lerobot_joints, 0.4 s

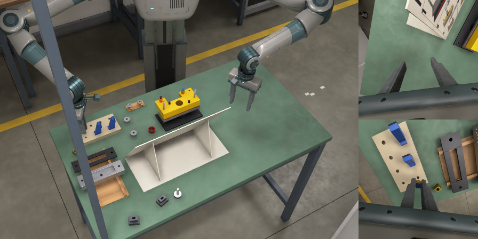R joints 71 65 -103 111 -110 65 -32, 488 -396 79, 1 0 -100, 99 -12 1, 15. L joints 92 55 -113 123 79 -71 -148, 490 284 187, 0 0 -100, -61 -79 0, 68. Torso joints 897. Base. Camera 1651 -117 1506, -64 8 -77, 10 100 2
{"right_j1.pos": 71.3, "right_j2.pos": 64.6, "right_j3.pos": -102.7, "right_j4.pos": 110.7, "right_j5.pos": -109.7, "right_j6.pos": 65.4, "right_j7.pos": -31.6, "right_grip.pos": 12, "left_j1.pos": 91.9, "left_j2.pos": 54.5, "left_j3.pos": -112.8, "left_j4.pos": 122.6, "left_j5.pos": 78.8, "left_j6.pos": -71.4, "left_j7.pos": -147.8, "left_grip.pos": 53, "t1.pos": 897.3, "forward.pos": 0.0, "left.pos": 0.0, "turn_left.pos": 0.0}

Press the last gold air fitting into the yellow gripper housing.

{"right_j1.pos": 73.9, "right_j2.pos": 65.8, "right_j3.pos": -101.9, "right_j4.pos": 112.7, "right_j5.pos": -107.4, "right_j6.pos": 68.3, "right_j7.pos": -32.0, "right_grip.pos": 0, "left_j1.pos": 92.0, "left_j2.pos": 54.5, "left_j3.pos": -112.7, "left_j4.pos": 122.6, "left_j5.pos": 78.8, "left_j6.pos": -71.5, "left_j7.pos": -147.8, "left_grip.pos": 53, "t1.pos": 896.9, "forward.pos": 0.0, "left.pos": 0.0, "turn_left.pos": 0.0}
